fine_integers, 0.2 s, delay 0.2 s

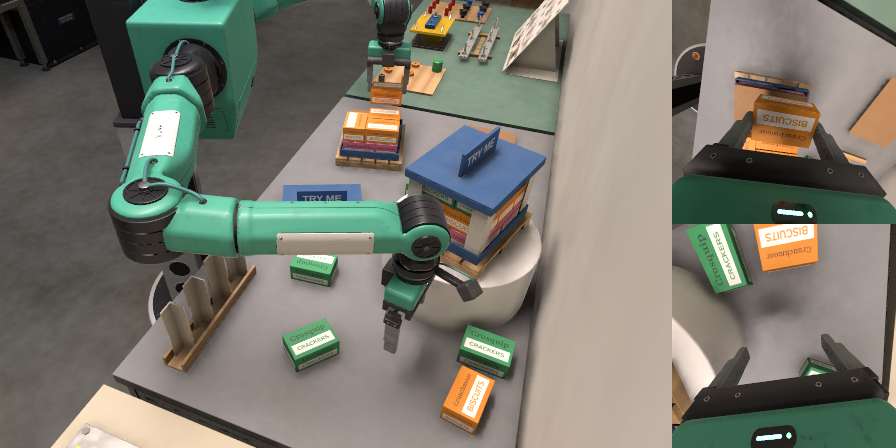R 510 -632 113, -1 1 -100, -46 -89 0, 106. L 503 130 160, 1 0 -100, 99 -11 1, 84. Base. Camera 415 -1155 778, -3 75 -66, 100 4 0
51001,-63207,11291,-30473,7347,198,10637,50271,12993,15972,23410,20863,44,8437,0,0,0

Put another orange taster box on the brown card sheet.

59063,-69288,10405,-29842,9572,43,10637,50280,12998,15983,23412,20865,32,7666,-6,-1,0
